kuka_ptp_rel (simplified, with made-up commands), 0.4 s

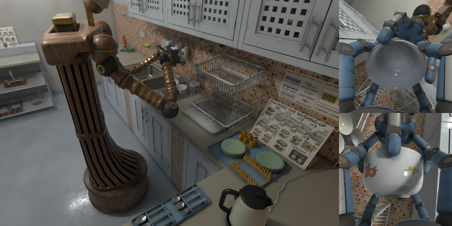R joints 42 58 -80 133 29 -46 74, 646 120 465, 59 79 -16, 56 -25 79, 159, tips 0 -100 179, 89 0 179, 0 79 179, -79 0 179. L joints 64 36 -59 108 127 -69 30, 637 155 454, 12 -98 19, -99 -12 0, 132, tips 0 78 179, 74 0 179, 0 -74 179, -77 0 179. Torso joints 404. Base. Camera 78 -1462 980, 25 80 -54, 95 -31 0

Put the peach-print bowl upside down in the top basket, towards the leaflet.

R: GRIP(152.3)
R: SET_middle({middle_x 0.0, middle_y -5.5, middle_z 0.0})
R: SET_ring({ring_x 5.5, ring_y 0.0, ring_z 0.0})
L: GRIP(116.8)
